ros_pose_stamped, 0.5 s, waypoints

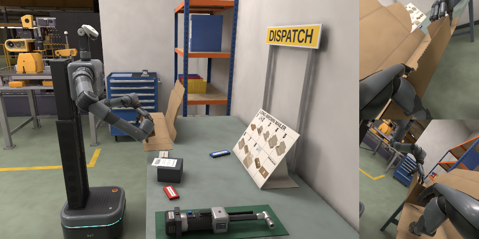R 448 -263 891, 3 39 -92, 6 92 39, 53, tips 17 12 124, 27 82 125, 6 81 124, -16 81 120. L 410 42 866, -1 -2 -100, -86 50 0, 96, tips 17 13 122, 29 -106 123, 6 -117 123, -18 -107 121. Base. Camera 497 -1814 1522, 10 94 -31, 100 -10 1
right_pose: {position: {x: 0.4480, y: -0.2630, z: 0.8914}, orientation: {x: 0.033, y: 0.979, z: 0.200, w: 0.008}}
right_gripper: {position: 0.0526}
right_thumb: {thumb_x: 0.0166, thumb_y: 0.0124, thumb_z: 0.1236}
right_index: {index_x: 0.0268, index_y: 0.0822, index_z: 0.1247}
right_middle: {middle_x: 0.0056, middle_y: 0.0808, middle_z: 0.1243}
right_ring: {ring_x: -0.0157, ring_y: 0.0811, ring_z: 0.1204}
left_pose: {position: {x: 0.4100, y: 0.0425, z: 0.8659}, orientation: {x: 0.499, y: -0.866, z: 0.007, w: 0.009}}
left_gripper: {position: 0.0960}
left_thumb: {thumb_x: 0.0170, thumb_y: 0.0134, thumb_z: 0.1217}
left_index: {index_x: 0.0290, index_y: -0.1058, index_z: 0.1234}
left_middle: {middle_x: 0.0056, middle_y: -0.1174, middle_z: 0.1228}
left_ring: {ring_x: -0.0179, ring_y: -0.1065, ring_z: 0.1213}
base: {forward: 0.0000, left: 0.0000, turn_left: 0.000}

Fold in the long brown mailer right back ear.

right_pose: {position: {x: 0.5181, y: -0.3558, z: 0.8879}, orientation: {x: 0.141, y: 0.972, z: 0.188, w: 0.026}}
right_gripper: {position: 0.0525}
right_thumb: {thumb_x: 0.0167, thumb_y: 0.0122, thumb_z: 0.1236}
right_index: {index_x: 0.0268, index_y: 0.0812, index_z: 0.1247}
right_middle: {middle_x: 0.0056, middle_y: 0.0814, middle_z: 0.1244}
right_ring: {ring_x: -0.0157, ring_y: 0.0812, ring_z: 0.1204}
left_pose: {position: {x: 0.4100, y: 0.0429, z: 0.8543}, orientation: {x: 0.498, y: -0.866, z: -0.015, w: 0.030}}
left_gripper: {position: 0.0916}
left_thumb: {thumb_x: 0.0168, thumb_y: 0.0129, thumb_z: 0.1221}
left_index: {index_x: 0.0289, index_y: -0.1058, index_z: 0.1235}
left_middle: {middle_x: 0.0056, middle_y: -0.1054, middle_z: 0.1261}
left_ring: {ring_x: -0.0181, ring_y: -0.1067, ring_z: 0.1212}
base: {forward: 0.0000, left: 0.0000, turn_left: -0.001}
